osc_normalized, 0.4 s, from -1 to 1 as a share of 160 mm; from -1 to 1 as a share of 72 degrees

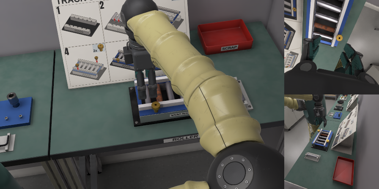R 615 6 991, 0 0 -100, -54 -84 0, 71. Camera 219 -543 1700, 38 55 -74, 77 -63 -7

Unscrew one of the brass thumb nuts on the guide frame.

[0.012, -0.167, -0.172, 0.002, -0.001, 0.005, 0.16]
